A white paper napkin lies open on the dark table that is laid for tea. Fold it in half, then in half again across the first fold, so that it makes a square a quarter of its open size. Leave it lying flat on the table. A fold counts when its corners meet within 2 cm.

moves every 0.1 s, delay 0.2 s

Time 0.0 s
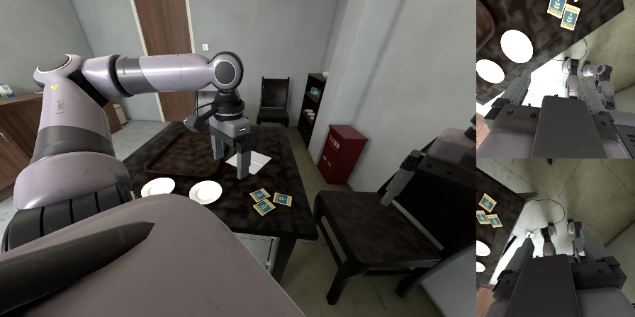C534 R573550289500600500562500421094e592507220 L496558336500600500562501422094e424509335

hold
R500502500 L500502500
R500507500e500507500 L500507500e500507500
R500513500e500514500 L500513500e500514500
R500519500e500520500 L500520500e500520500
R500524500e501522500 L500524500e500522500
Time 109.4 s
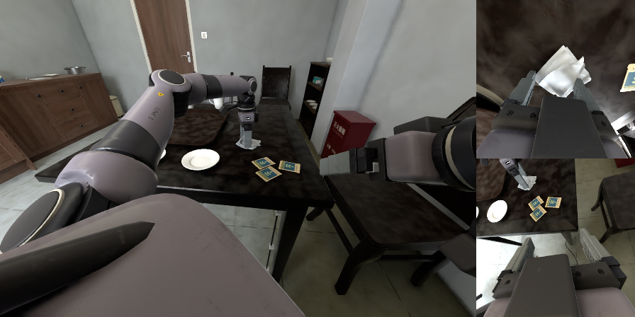C534 R550539308489567574599512504094e600511210 L509576403501600500513499401078e462516348

L500481500500500501503
L502475498501501500500
L503479496500502500492
L505486495500507500500
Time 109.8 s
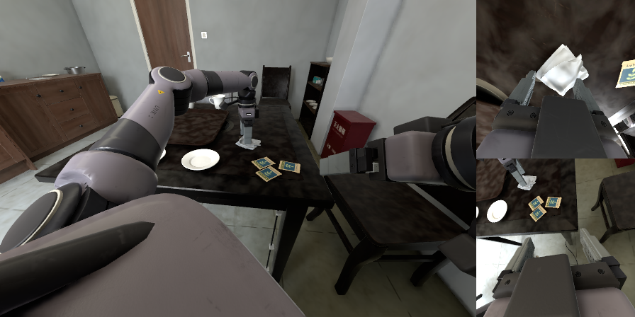C534 R550539308489567574599512504094e600511210 L509571403500600500512500401078e463515347

L507492493500513500477
L508497491500516500500
L510499490500517500489
L510500490501516500500
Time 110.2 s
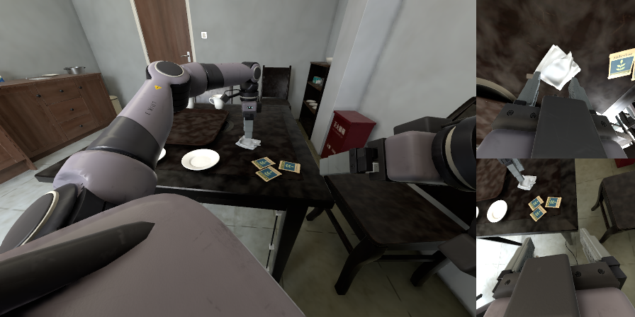C534 R550539308489567574599512504094e600511210 L512565400500600500499500400059e463512346

L510500489501516500489
L509500490500516500500
L509501491500515500496
L508505492500512500500
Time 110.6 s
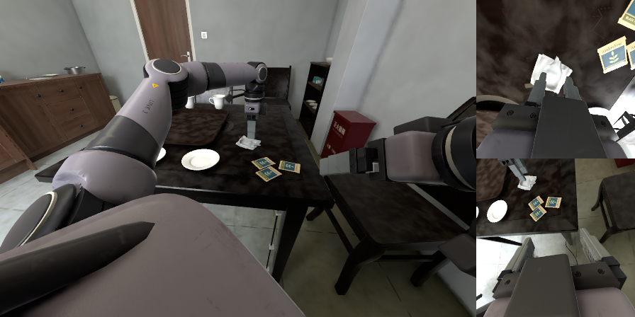C534 R550539308489567574599512504094e600511210 L516565396500600501476501403037e463511346

L506507494500508500500
L503506497500504500500
hold
hold
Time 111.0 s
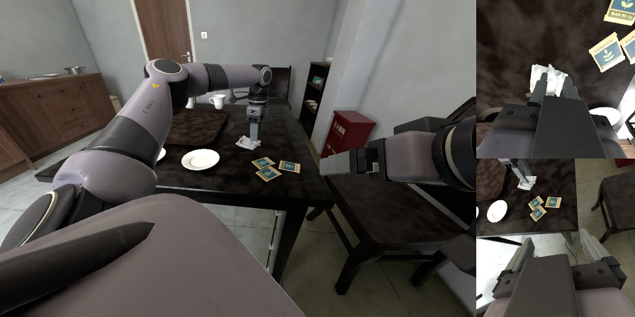C534 R550539308489567574599512504094e600511210 L519567393500600501461500408033e463511346

hold
L500501500500499500496
L499504500499498500500
L499506499499497500500
L499506499500496500500
L500506499500496500500
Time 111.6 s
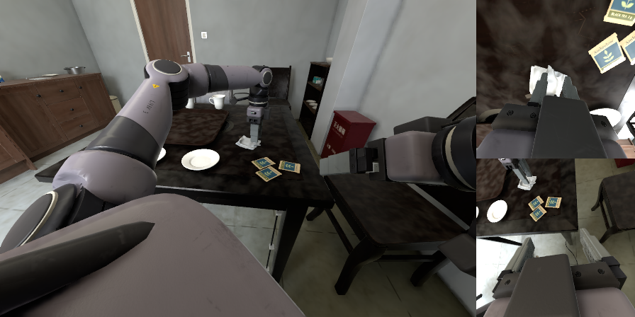C534 R550539308489567574599512504094e600511210 L519568393500600500462500408029e463512346

L500506500500497500500
L500506500500497500500
L500506499
L499506499
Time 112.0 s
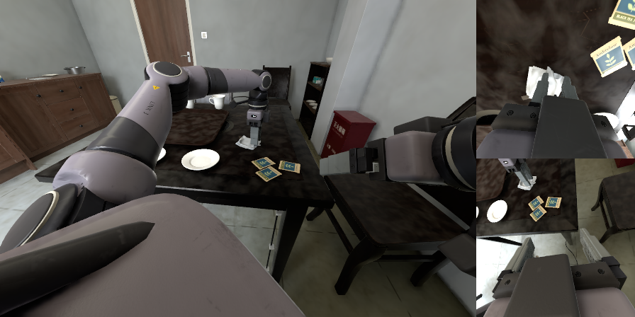C534 R550539308489567574599512504094e600511210 L518571393500600500467500406029e463512346

L499506500
L500506501
L500506500
L500506500
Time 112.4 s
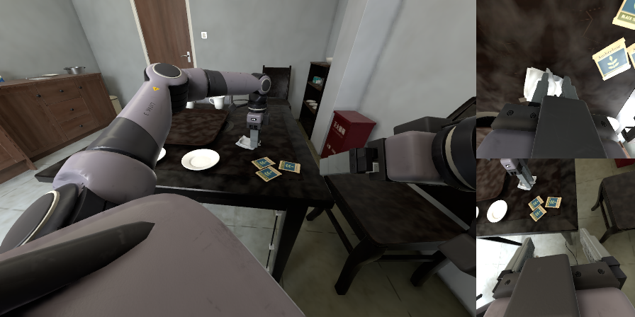C534 R550539308489567574599512504094e600511210 L518573392500600500468500405029e462513347

L500506500
L500506500
L500506500
L500500500
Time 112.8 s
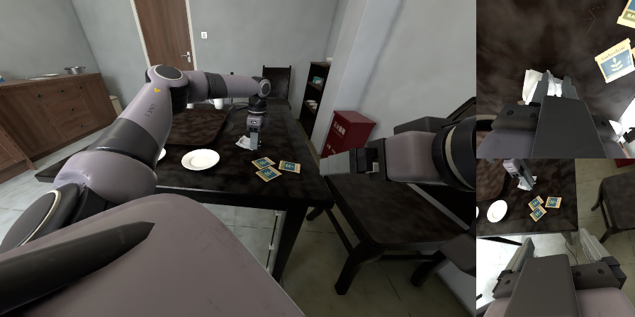C534 R550539308489567574599512504094e600511210 L518576393500600500468500405029e462514347

hold
hold
hold
hold
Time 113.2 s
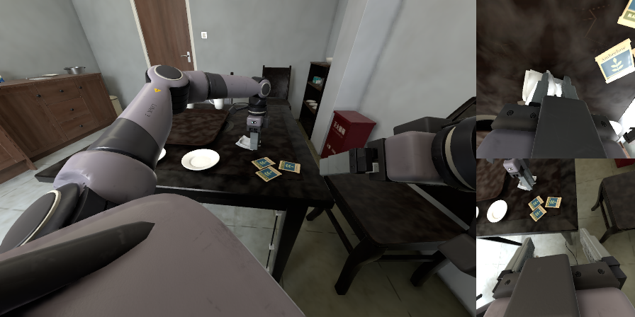C534 R550539308489567574599512504094e600511210 L518576393500600500468500405029e462514347

hold
L500500501499500500505
L501500502499500500511
L501501503500500500500
L501500504500500500518
L501500504
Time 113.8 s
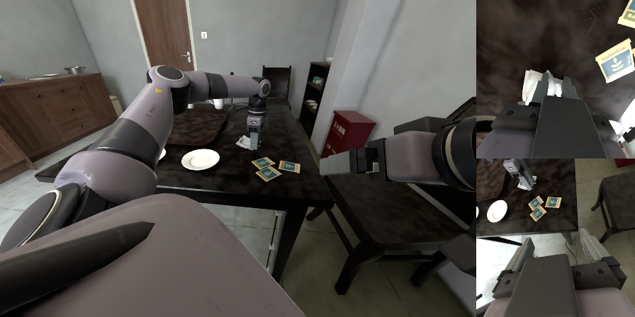C534 R550539308489567574599512504094e600511210 L518576393500600499468499405029e463514347

L502501504500500500508
L502501504
L502500504500500500506
L501500504
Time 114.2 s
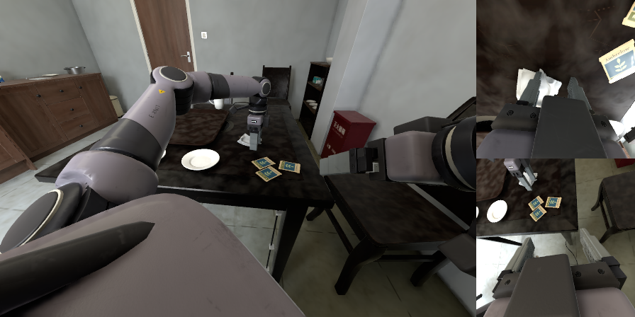C534 R550539308489567574599512504094e600511210 L519576395500600499468499405055e465515347

L501500504500500500504
L501500503
L501501502
hold
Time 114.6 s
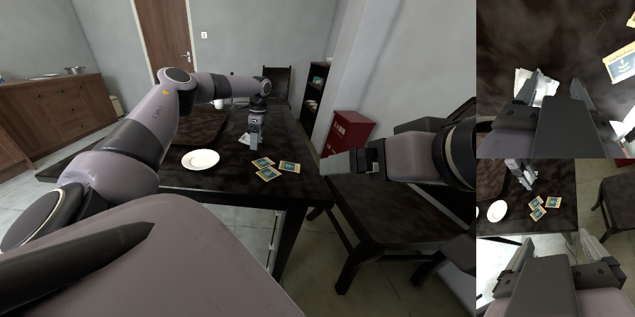C534 R550539308489567574599512504094e600511210 L519576396500600500468499405064e467515347

hold
L500500501
hold
hold
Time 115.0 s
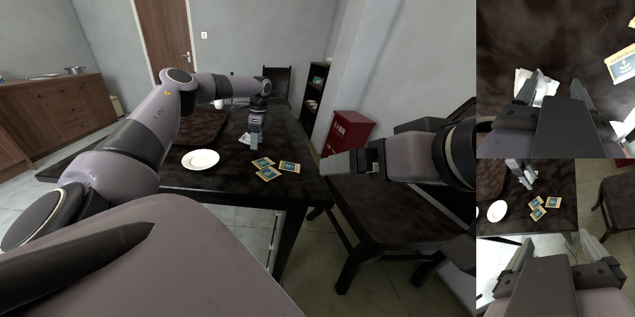C534 R550539308489567574599512504094e600511210 L520576397500600500468500405064e467515347

hold
L499501496
L497501492
L493501487
L491501483e480490497
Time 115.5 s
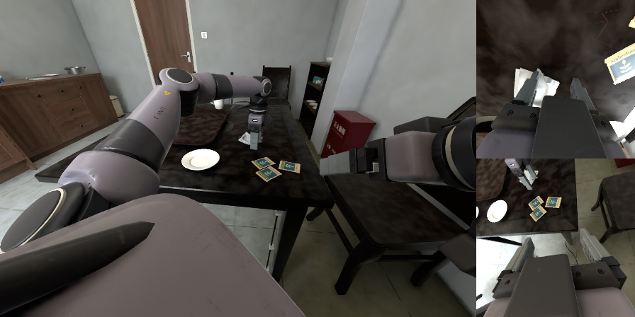C534 R550539308489567574599512504094e600511210 L520576396500600500468500405065e467515347

L490501481e480489496
L491501482
L493501487
L496500492
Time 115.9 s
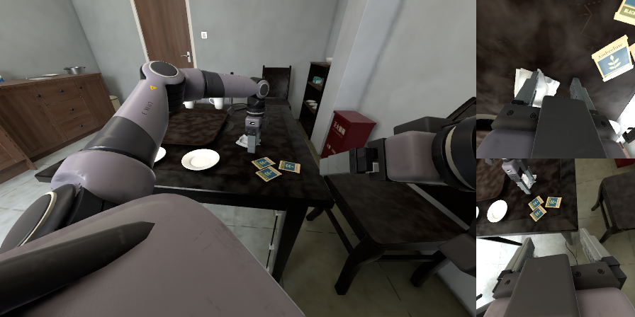C534 R550539308489567574599512504094e600511210 L516576390500600500468500405065e459512346

L498494496
L499488499
L501484503
L501484506500500500484
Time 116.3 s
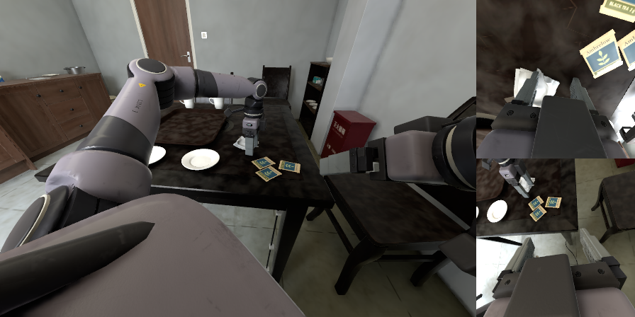C534 R550539308489567574599512504094e600511210 L514575386500600500468500405065e455511346

L500489509502496499500
L499493510505491499467
L498496513506489499500
L498497513506490498500
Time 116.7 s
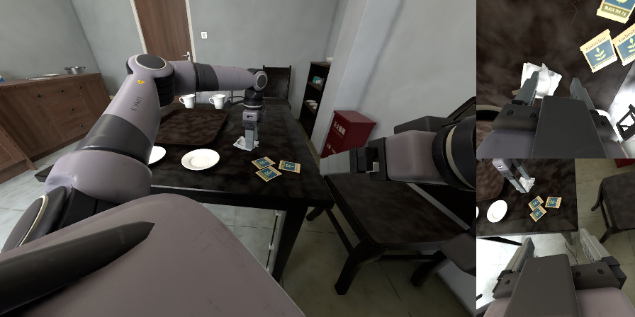C534 R550539308489567574599512504094e600511210 L514569388500600501470501405065e456509345

L499499509504493499500
L499500503
hold
hold
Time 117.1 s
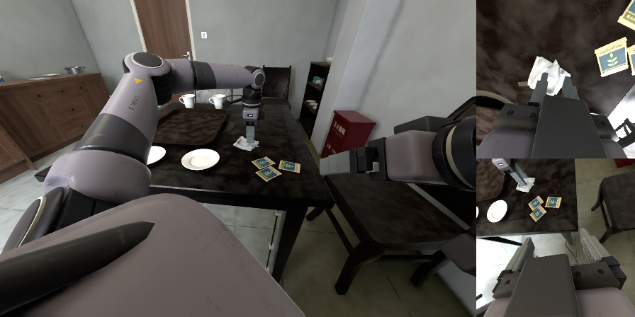C534 R550539308489567574599512504094e600511210 L514568393502600509484509402032e455508345

hold
L500500500500501500497
L501502499500504500500
L502504498499507499500
L501506498499509500500
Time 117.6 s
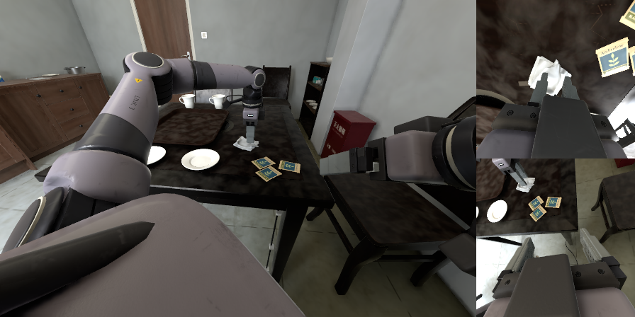C534 R550539308489567574599512504094e600511210 L514568393501600509483509402032e455508345

L501506499499507500500
L501506499500505500500
L500506499500503500500
L500506499500503500500
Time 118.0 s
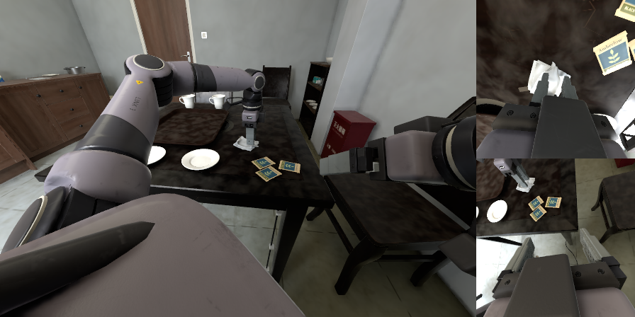C534 R550539308489567574599512504094e600511210 L514570392503600507473508404029e455509345

L500506499500503500500
L501506500500503500500
L500506500
L500506500
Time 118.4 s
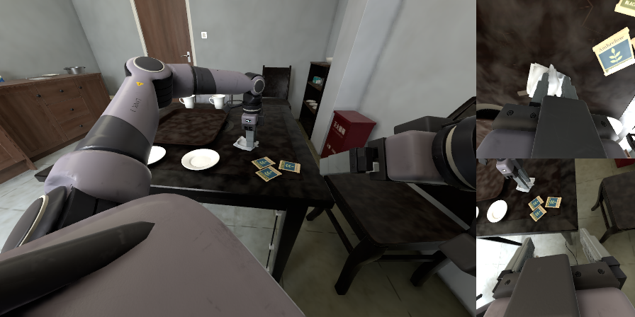C534 R550539308489567574599512504094e600511210 L514572392503600507468508405029e454510345

L500506500
L500506500
L500506500
L500505500
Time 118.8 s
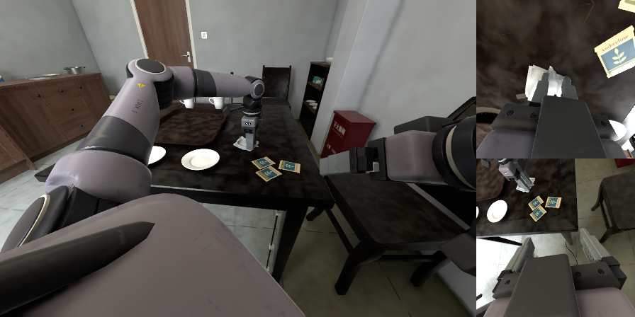C534 R550539308489567574599512504094e600511210 L514575392503600507468508406029e454511346

L500500500
hold
hold
hold
